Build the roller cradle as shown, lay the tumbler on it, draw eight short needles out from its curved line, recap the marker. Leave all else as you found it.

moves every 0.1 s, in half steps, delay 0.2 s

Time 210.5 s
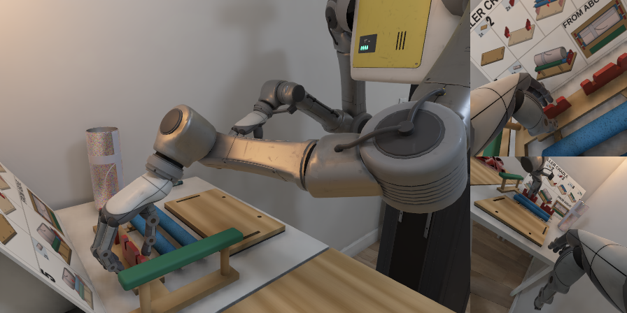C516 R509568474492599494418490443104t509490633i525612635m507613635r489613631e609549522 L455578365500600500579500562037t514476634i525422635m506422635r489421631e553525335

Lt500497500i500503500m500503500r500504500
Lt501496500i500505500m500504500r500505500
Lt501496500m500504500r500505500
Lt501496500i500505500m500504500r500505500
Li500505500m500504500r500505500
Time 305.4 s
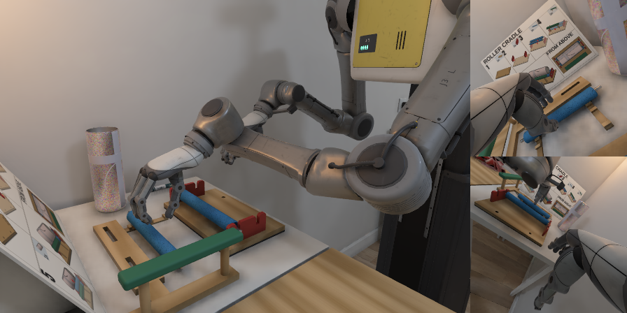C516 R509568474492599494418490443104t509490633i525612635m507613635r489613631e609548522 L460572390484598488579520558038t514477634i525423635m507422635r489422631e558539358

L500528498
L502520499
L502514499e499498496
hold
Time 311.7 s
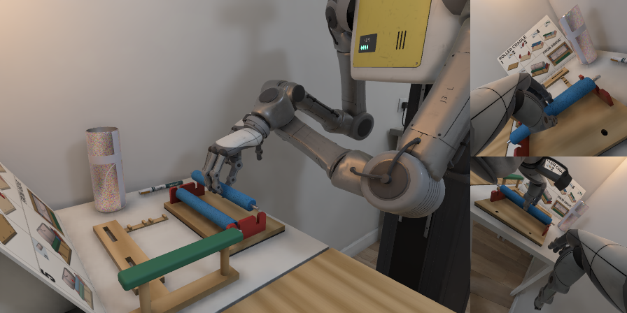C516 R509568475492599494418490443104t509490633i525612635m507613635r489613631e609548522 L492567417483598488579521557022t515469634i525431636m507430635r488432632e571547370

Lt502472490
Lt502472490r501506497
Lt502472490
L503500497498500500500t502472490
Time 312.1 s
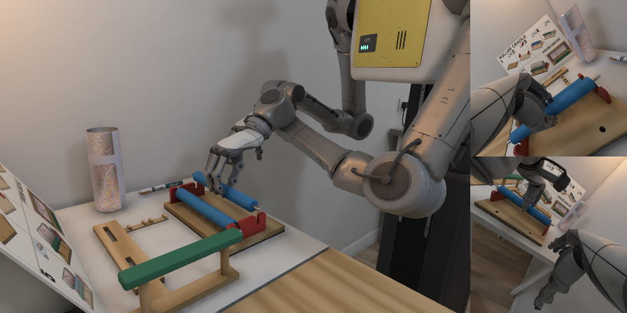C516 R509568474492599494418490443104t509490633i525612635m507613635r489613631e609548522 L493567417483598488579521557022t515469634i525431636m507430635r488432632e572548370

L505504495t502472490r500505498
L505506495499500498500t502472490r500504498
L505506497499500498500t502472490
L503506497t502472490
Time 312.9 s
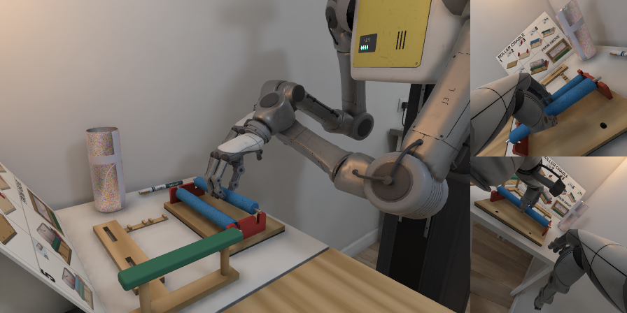C516 R509568475492599494418490443104t509490633i525612635m507613635r489613631e609548522 L493570416485598486580520557022t515469634i525431636m507430635r489431631e573548370

L502506499t502472490
L502506499t502472490
L502506499t502472490
L502506499t502472490
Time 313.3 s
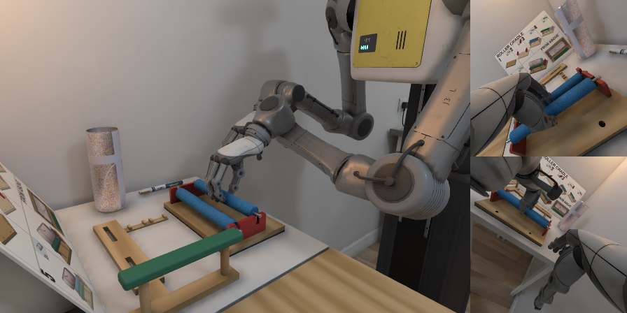C516 R509568475492599494418490443104t509490633i525612635m507613635r489613631e609548522 L493572416485598486579520557022t515469634i525431636m507430635r489431631e573548370

L502506499t502472490
L502504499t502472490
L502504499t502472490
L504504499t502472490
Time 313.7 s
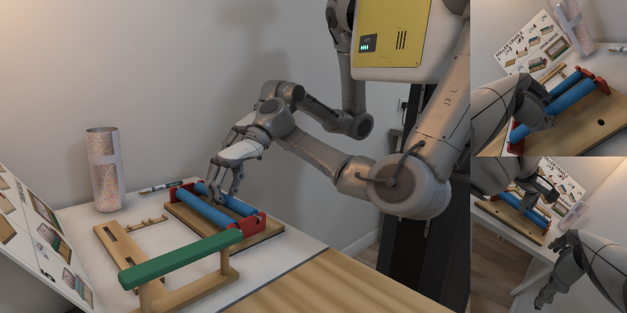C516 R509568475492599494418490443104t509490633i525612635m507613635r489613631e609548522 L493574416485598486580520557022t515469634i525431636m507430635r489431631e574549370

L504504499t502472490
L502502499t501472490e495498497
L502502499t501472490
L502502499t501472490
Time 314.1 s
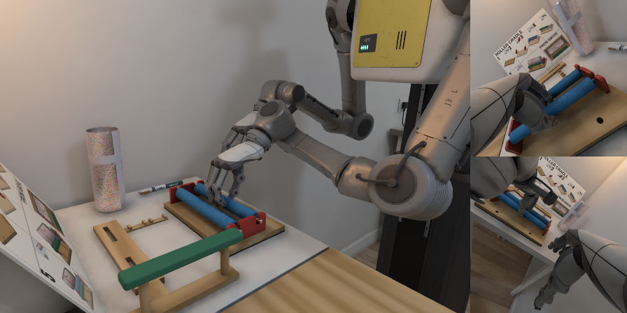C516 R509568475492599494418490443104t509490633i525612635m507613635r489613631e609548522 L494575416485598486579520557022t515469634i525430636m507430635r489431631e575549370

L502502499t501472490
L502502499t501472490
L502502499t501472490
Lt501472490
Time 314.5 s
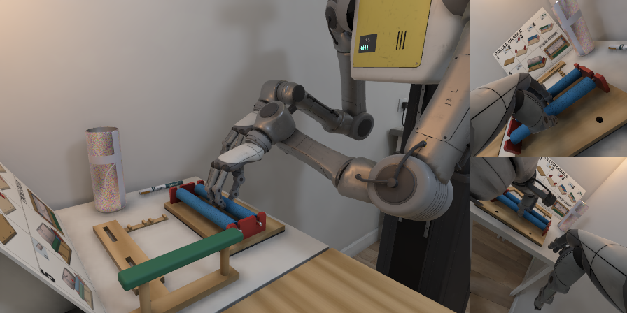C516 R509568475492599494418490443104t509490633i525612635m507613635r489613631e609548522 L494576416485598486579520557022t515469634i525430636m507430635r489431631e574549369

Lt501472490
Lt501472490
Lt501472490
Lt501472490
L500502498t501472490
L500504498t501472490
Lt501472490
L500506498t501472490
Lt501472490
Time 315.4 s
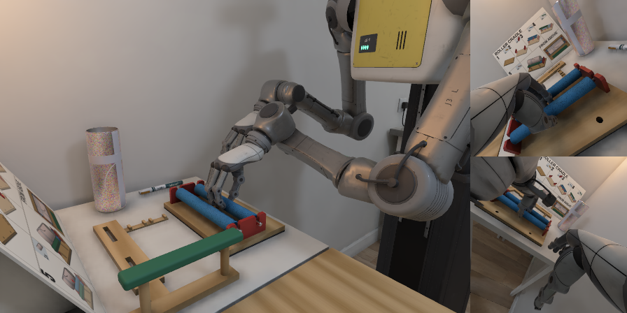C516 R509568475492599494418490443104t509490633i525612635m507613635r489613631e609548522 L494576416485598486579520557022t515469634i525431636m507430635r489431631e574549369

L503506497t501472490
L503508497t501472490
L500510498t501472490
Lt501473490
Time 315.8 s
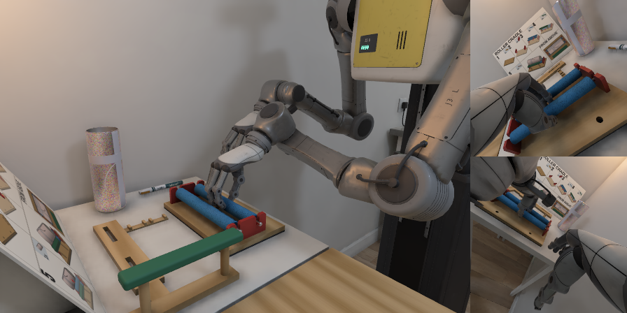C516 R509568475492599494418490443104t509490633i525612635m507613635r489613631e609548522 L494576416484598486579521557022t515469634i525430636m507430635r489431631e574549369

L503510497t501473490
L503512497t501473490
Lt501473490
L502498499t501473491
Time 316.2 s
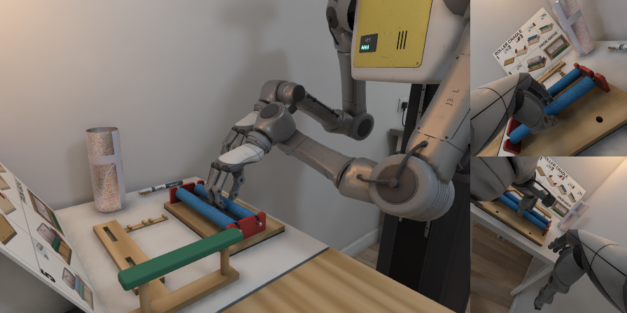C516 R509568475492599494418490443104t509490633i525612635m507613635r489613631e608549521 L494576416484598486579521557021t516468634i525430636m507430635r489431631e574549369

Lt501473491
L500500498t501473490m500507497
Lt501473490
Lt501473490
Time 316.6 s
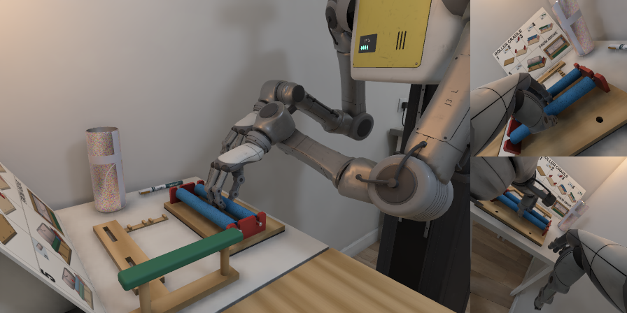C516 R509568474492599494418490443104t509490633i525612635m507613635r489613631e608549521 L494576416485598486579520557022t515469634i525430636m507430635r489431631e574549369

Lt501473490
Lt501482495i498511497m500504499r500503499
Lt500496499i500503500m500501500r500501500
Lt500501500i500499500m500499500r500499500
hold
Li500499500m500499500r500499500
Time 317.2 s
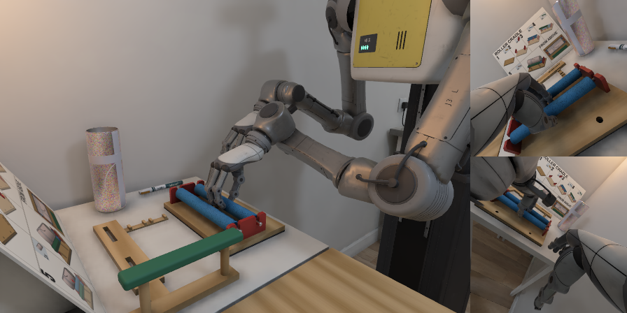C516 R509568475492599494418490443104t509490633i525612635m507613635r489613631e609548522 L494576416485598486579520557024t515470634i525430636m507430635r489431631e574549369

L503500497t500501500i500499500m500499500r500498500
Lt500503500i500496500m500496500r500496500
Lt499504500i500495500m500496500r500495500
Li500497500r500496500
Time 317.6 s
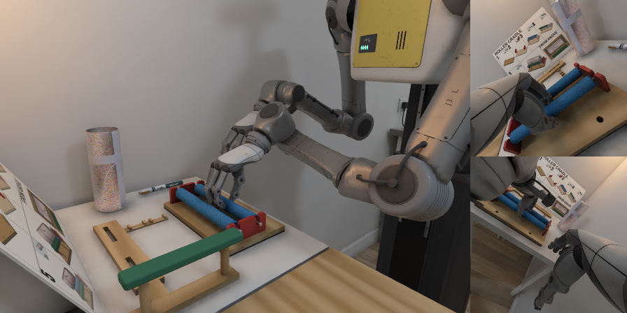C516 R509568475492599494418490443104t509490633i525612635m507613635r489613631e609548522 L494576416485598486580520557027t515471634i525428636m507428635r489429631e575549369

Lt500501500m499497500
hold
hold
Lm500497501
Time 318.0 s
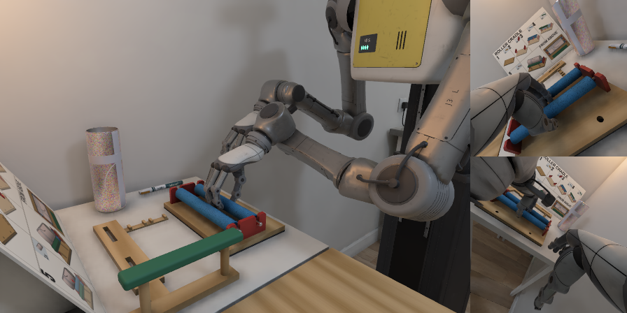C516 R509568475492599494418490443104t509490633i525612635m507613635r489613631e609548522 L494576416485598486580520557033t514475634i525424636m507425635r489424631e575549369

hold
hold
hold
hold
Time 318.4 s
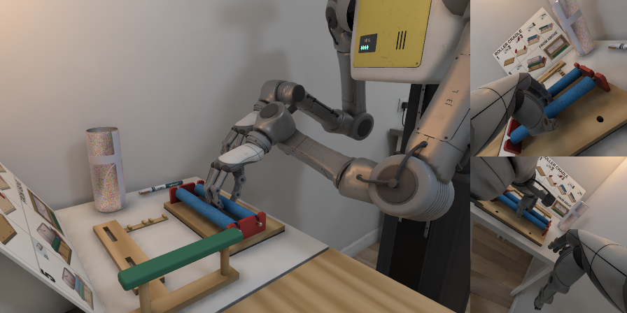C516 R509568475492599494418490443104t509490633i525612635m507613635r489613631e609548522 L494576416485598486580521557034t514474634i525424636m506425635r489424631e575549369

L500490498
L500476498m500497501
L503462497m500500501
L504452493500502498500m500502500
